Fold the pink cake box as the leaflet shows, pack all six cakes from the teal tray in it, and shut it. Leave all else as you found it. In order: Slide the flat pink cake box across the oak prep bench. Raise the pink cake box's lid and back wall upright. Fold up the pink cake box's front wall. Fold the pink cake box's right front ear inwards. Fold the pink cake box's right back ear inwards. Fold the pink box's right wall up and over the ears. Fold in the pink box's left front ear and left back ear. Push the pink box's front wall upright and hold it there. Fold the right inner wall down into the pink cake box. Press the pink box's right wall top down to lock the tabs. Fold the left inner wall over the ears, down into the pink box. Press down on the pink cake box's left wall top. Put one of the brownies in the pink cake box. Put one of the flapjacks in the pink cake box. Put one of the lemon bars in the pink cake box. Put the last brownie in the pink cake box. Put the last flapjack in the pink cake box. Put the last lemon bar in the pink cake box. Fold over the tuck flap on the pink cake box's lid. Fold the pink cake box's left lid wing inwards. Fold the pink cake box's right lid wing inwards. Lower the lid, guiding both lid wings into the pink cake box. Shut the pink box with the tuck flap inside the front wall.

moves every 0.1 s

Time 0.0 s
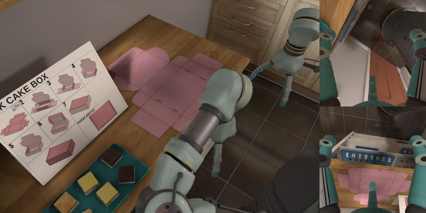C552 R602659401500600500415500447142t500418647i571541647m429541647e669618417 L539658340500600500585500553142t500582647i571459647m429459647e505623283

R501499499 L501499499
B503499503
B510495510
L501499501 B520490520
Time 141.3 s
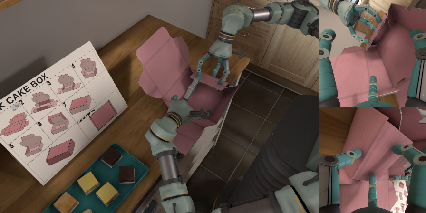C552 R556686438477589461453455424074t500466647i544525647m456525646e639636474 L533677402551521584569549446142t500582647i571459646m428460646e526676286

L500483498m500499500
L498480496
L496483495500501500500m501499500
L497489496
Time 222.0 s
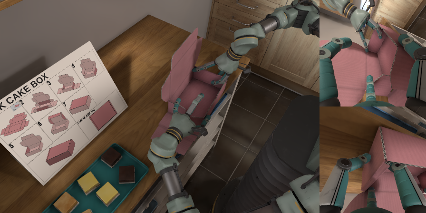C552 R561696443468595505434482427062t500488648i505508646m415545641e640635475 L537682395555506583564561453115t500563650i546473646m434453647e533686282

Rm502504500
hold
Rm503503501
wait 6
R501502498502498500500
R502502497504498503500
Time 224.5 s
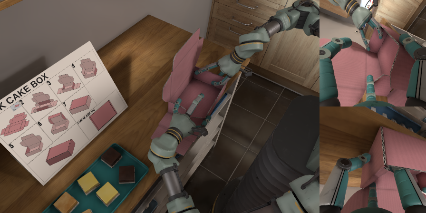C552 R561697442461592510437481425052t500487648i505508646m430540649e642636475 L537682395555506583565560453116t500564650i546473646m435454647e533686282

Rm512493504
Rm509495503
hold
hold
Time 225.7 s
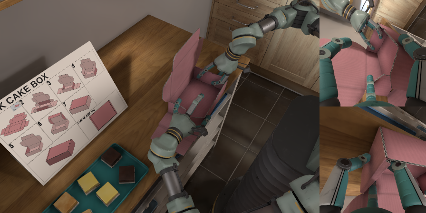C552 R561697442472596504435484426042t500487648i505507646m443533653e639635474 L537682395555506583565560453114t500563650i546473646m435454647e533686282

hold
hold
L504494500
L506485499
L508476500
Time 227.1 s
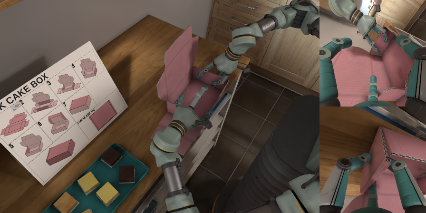C552 R561697442472596504435484426042t500487648i505507646m443533653e639635474 L539674396555506583565559453112t500558650i545474646m429461646e531682282

L504495518501497518500t500502497i496503500m506502500
L506495522500496520500t500499499i496502500m505502500
L505495524500496521500i496502500m506502500
L504495526500496521500t500498500i496502500m505503500
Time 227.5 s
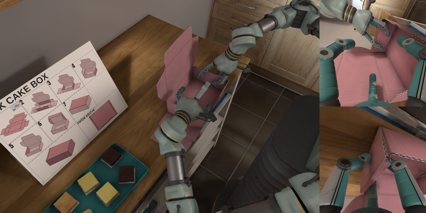C552 R561697442472596504435484426042t500487648i505507646m443533653e639635474 L540673402549517585553572455103t500559647i540477646m437464646e527678285

L503497528500496521500t500498500i496502500m505503500
L503498530500496521500t500497500i496502500m505503500e491489527
L503498532500497521500t500497500i496502500m505503500
L502498534501497521500t500497500i496502500m505503500
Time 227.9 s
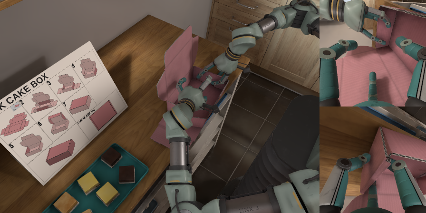C552 R561697442472596504435484426042t500487648i505507646m443533653e639635474 L540673412541528587537582457093t500557647i536479646m443467646e524674293

L501497536501497521500t500497500i496503500m505503500
L501498537501496520500t500497500i496503500m505503500
L501498539500496520500t500497500i496503500m505503500
L502500540500496520500t500496500i496502500m505503500e499492542
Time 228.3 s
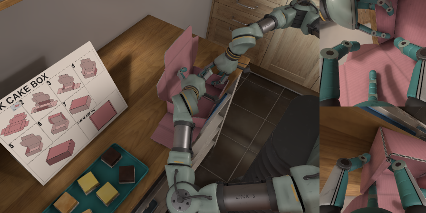C552 R561697442472596504435484426042t500487648i505507646m443533653e639635474 L540673424530535589519589458083t500553647i532482646m449471646e522670304

L502501543500496521500t500495500i496502500m505503500e505501546
L502502542500496519500t500495500i496502500m505503500e511508547
L502501531500497514500t500495500i496502500m505503500
Lt500495500i496502500m505503500
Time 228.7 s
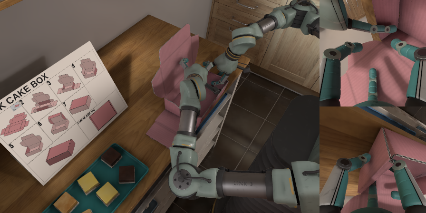C552 R561697442472596504435484426042t500487648i505508646m443533653e638635474 L540674437519541589502591458071t500547647i527484646m455474646e524671318

Lt500495500i496502500m505503500
L500499501t500495500i496502500m505502500
Lt500495500i496502500m504502500
Lt500495500i496502500m504502500
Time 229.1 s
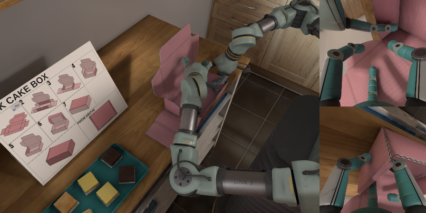C552 R561697442472596504435484426042t500487648i504508646m443533653e639635474 L539674439517541589499591458058t500541647i522487646m462477646e524671319

Lt500495500i496502500m504503500
Lt500495500i496502500m504503500
Lt500495500i496503500m504503500
Lt500495500i496503500m504502500
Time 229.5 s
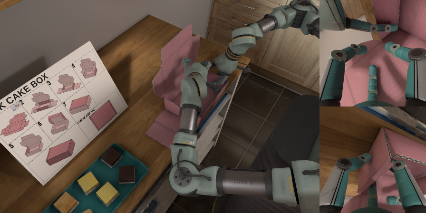C552 R561697442472596504435484426042t500487648i504508646m443533653e639635474 L539674439517541589499591458047t500535647i518490647m466481646e524671320

Lt500495500i496503500m504502500
Lt500495500i496502500m504502500
Lt500495500i496502500m504502500
Lt500495500i496502500m504502500
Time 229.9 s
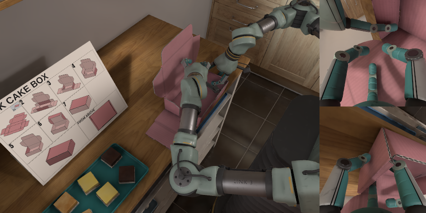C552 R561697442472596504435484426042t500487648i504508646m443533653e639635474 L539674439517541589499591458036t500528647i513492647m471483646e524671320

Lt500495500i496502500m504502500
Lt500495500i496503500m504502500
Lt500495500i495503500m503502500
Lt500495500i495503500m503502500
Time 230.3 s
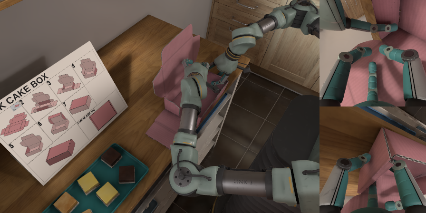C552 R561697442472596504435484426042t500487648i504508646m443533653e639635474 L539674439517541589499591458025t500522647i509495647m475485646e524671320

Lt500495500i495503500m503502500
Lt500495500i495502499m503502500
Lt500495500m503502500
Lt500495500i498501500m503502500
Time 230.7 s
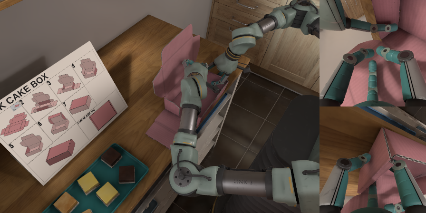C552 R561697442472596504435484426042t500487648i504508646m443533653e639635474 L539674439517541589499591458016t500517647i504497646m478487646e524671320

Lt500495500m503502500
Lt500495500m503502500
Lt500495500m503502500
Lt500495500m504502501
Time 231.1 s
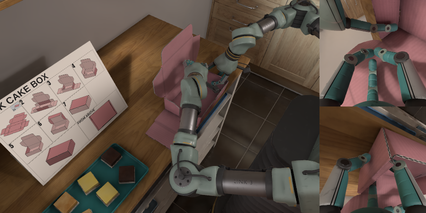C552 R561697442472596504435484426042t500487648i504508646m443533653e639635474 L539674439517541589499591458009t500511647i504497647m481489646e524671320

Lt500495500
Lt500494499m504502500
Rm494503497 Lm505503499
Rm505497501 Lm505503499
